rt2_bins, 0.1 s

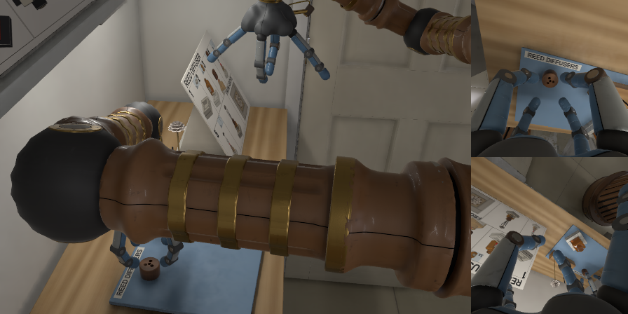R 579 -522 295, 0 0 -100, 0 100 0, 30, tips 0 -25 179, 146 0 158, 0 24 178, -146 0 158. L 672 -53 83, 0 0 -100, 94 -35 0, 66, tips 0 43 179, 42 0 179, 0 -42 179, -43 0 179. Camera 269 619 787, 27 -80 -53, -94 -33 2

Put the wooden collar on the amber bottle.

0 128 128 128 128 128 128 216 128 128 128 128 128 128 128 128 128 128 128 128 129 128 126 128 129 136 169 128 128 128 128 128 128 128 128 128 128 128 128
